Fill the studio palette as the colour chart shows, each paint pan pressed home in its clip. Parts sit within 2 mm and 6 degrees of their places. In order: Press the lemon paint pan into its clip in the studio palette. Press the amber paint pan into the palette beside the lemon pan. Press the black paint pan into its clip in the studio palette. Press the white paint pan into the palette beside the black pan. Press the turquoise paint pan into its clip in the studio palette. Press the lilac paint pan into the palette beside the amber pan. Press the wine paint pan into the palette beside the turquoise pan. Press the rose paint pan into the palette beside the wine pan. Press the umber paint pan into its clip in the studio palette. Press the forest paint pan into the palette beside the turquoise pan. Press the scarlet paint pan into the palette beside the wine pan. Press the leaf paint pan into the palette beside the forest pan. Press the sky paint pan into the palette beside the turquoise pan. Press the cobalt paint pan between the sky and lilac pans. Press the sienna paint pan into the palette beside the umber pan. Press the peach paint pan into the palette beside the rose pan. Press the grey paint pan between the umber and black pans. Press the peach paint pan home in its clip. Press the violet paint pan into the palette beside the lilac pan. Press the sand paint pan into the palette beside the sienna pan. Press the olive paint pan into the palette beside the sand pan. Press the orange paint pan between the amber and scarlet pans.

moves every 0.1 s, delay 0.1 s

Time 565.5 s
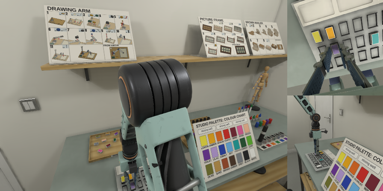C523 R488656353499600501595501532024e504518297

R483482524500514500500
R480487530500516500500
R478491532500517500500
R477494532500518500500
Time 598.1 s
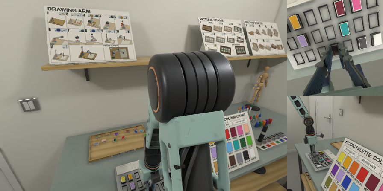C523 R510660347496600508594501533018e515514293

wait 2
R500505500
R500502500
R500501500
R500500500
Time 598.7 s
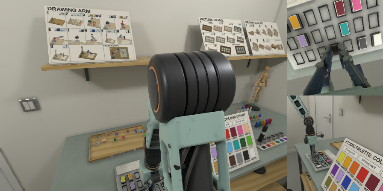C523 R510660347496600508594501533018e515514292

hold
R500499500
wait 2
R500499500500500500515
R500499500500500500506
hold
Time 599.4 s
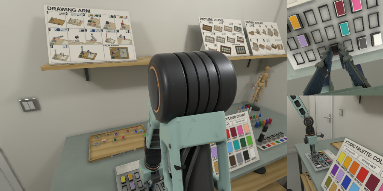C523 R510660347496600508594501533021e515514292

hold
hold
hold
R500494501
R499488503
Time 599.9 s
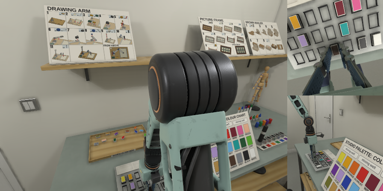C523 R510659347496600508594501533024e515514292

R492481511
R484478521500501500505
R477481531
R473487538501501500500e484507516
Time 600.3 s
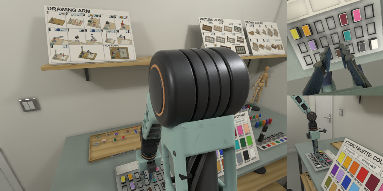C523 R506651354496600508595501532029e515513289

R471492541501501500500e481510521
R471495541501501501500e482512524
R471496542501502501500
R470496543
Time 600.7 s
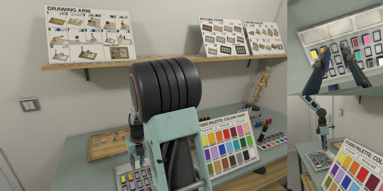C523 R493647371497600509595501531029e508517298

R469497543502501501500
R470499542502501501500
R470500541502502501500
R470500542
